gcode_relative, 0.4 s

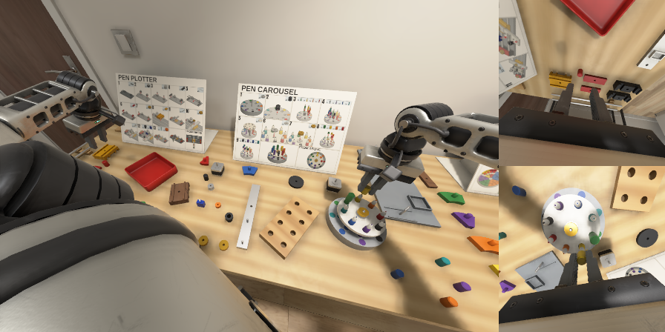R 528 -17 899, 0 0 -100, -24 97 0, 16. L 124 764 917, -19 36 -92, -89 -45 1, 31. Base. Head 40 45. Camera 102 52 1270, 54 45 -71, 64 -77 0

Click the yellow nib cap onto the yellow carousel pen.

T1 G91 G1 X0.0 Y0.0 Z0.0 A0.0 B0.0 C0.0 S0.0
T2 G91 G1 X-22.5 Y44.9 Z-21.9 A0.1 B-0.4 C5.8 S31.5
